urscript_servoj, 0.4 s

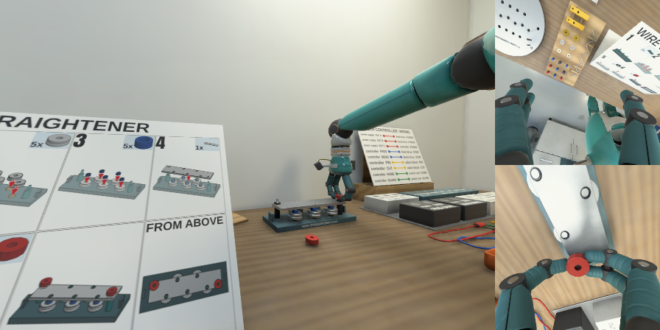R joints 82 103 -89 72 111 -75 26, 382 -657 64, -1 -1 -100, 74 -67 0, 20, tips 0 -20 129, 12 18 130, -12 16 130. L joints 131 69 -84 71 -65 114 -55, 487 283 377, 0 0 -100, 0 -100 0, 126, tips 0 75 145, 12 -74 147, -12 -74 147. Torso joints 464. Base. Head -41 2. Camera 175 -60 202, 75 -66 -4, -66 -75 0
servoj([1.4247, 1.8018, -1.5551, 1.2518, 1.9414, -1.3099, 0.4565]) # right
rq_move(215) # right
set_thumb([0.000, -0.020, 0.129]) # right
set_index([0.012, 0.018, 0.130]) # right
set_middle([-0.012, 0.016, 0.130]) # right
servoj([2.2904, 1.1989, -1.4615, 1.2349, -1.1309, 1.9955, -0.9653]) # left
rq_move(0) # left
set_thumb([0.000, 0.075, 0.145]) # left
set_index([0.012, -0.074, 0.147]) # left
set_middle([-0.012, -0.074, 0.147]) # left
set_torso([0.464])
set_base([0.000, 0.000, 0.0000])
set_head([-0.7215, 0.0367])

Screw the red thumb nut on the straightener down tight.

servoj([1.4388, 1.7961, -1.5691, 1.2428, 1.9470, -1.3167, 1.4296]) # right
rq_move(245) # right
set_thumb([0.000, -0.013, 0.126]) # right
set_index([0.012, 0.013, 0.128]) # right
set_middle([-0.012, 0.012, 0.128]) # right
servoj([2.2909, 1.1989, -1.4614, 1.2341, -1.1311, 1.9958, -0.9658]) # left
set_base([0.000, 0.000, -0.0003])
set_head([-0.7196, 0.0367])
